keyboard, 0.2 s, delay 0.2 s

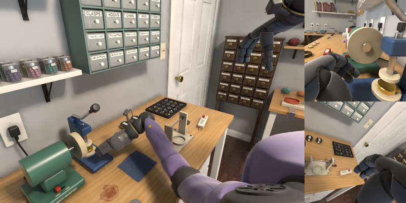R 279 93 470, 0 100 0, -13 0 99, 83, tips 17 -11 104, 26 92 107, 7 92 107. L -193 455 560, -69 70 20, 39 13 91, 50, tips 17 -8 106, 26 -73 107, 7 -73 107. Camera 1377, 0 41 91, 100 0 0

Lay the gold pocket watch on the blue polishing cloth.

L> a11 f3 w1
